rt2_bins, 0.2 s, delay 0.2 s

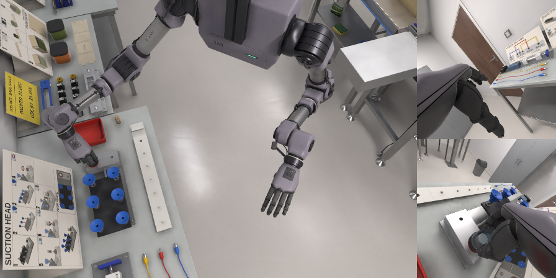R 515 -420 95, -1 -1 -100, 33 95 -1, 35, tips 14 21 124, 23 71 125, 5 71 125, -11 40 63, -27 37 58. L 399 301 221, 50 0 -87, -87 0 -50, 96, tips 15 12 123, 26 -105 124, 5 -106 125, -16 -106 122, -40 -102 103. Base. Camera 847 281 1306, -45 -22 -87, -46 89 1

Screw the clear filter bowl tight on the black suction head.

0 128 128 128 128 128 50 202 128 128 128 128 128 128 128 128 128 128 128 127 128 128 127 128 128 128 128 128 128 0 128 128 128 128 128 128 128 128 128 128 128 128 128 128 128 128 128 128
